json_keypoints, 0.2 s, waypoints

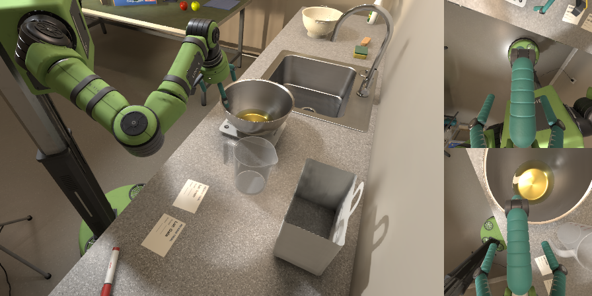R 494 -212 207, 29 24 -92, 81 -57 11, 102. L 346 -56 450, 0 0 -100, 0 -100 0, 102. Camera 274 -881 673, 22 67 -71, 95 -31 0
{"right": {"points": [458.4, -241.4, 318.0, 444.1, -177.2, 200.5, 543.4, -246.8, 213.7]}, "left": {"points": [345.8, -56.4, 569.8, 345.9, -117.5, 449.8, 345.7, 4.5, 449.8]}}

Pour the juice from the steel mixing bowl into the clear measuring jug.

{"right": {"points": [470.5, -195.1, 319.1, 459.0, -141.8, 196.0, 566.3, -192.3, 224.5]}, "left": {"points": [345.5, -56.3, 569.8, 345.6, -117.4, 449.8, 345.4, 4.6, 449.7]}}
